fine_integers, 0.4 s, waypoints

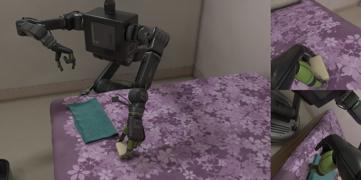R 401 -16 140, 20 26 -95, -80 60 0, 27, tips 15 18 124, 15 76 125, 6 43 74, -10 40 66, -21 39 59. L 656 473 20, 31 -28 -91, -68 -73 -1, 52, tips 15 1 125, 15 -88 125, 6 -44 67, -10 -40 59, -21 -40 54. Camera 1399 933 861, -74 -41 -54, -49 87 1
40050,-1626,14015,-12655,25387,2128,2711,1548,1754,12418,1534,7593,12506,622,4335,7407,-984,4017,6596,-2134,3934,5933,65579,47270,2026,27289,-10770,5991,5157,1494,80,12507,1527,-8767,12535,627,-4387,6671,-954,-4037,5900,-2117,-3971,5387

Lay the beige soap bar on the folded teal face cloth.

40047,-1629,14017,-12655,25386,2128,2727,1544,1764,12419,1527,7629,12502,624,4311,7386,-987,4021,6611,-2088,3950,5933,64831,45611,4765,27288,-10762,5993,3656,1688,-3573,12303,1820,-5255,11975,628,-4490,6299,-1052,-4214,5635,-2128,-4100,5133
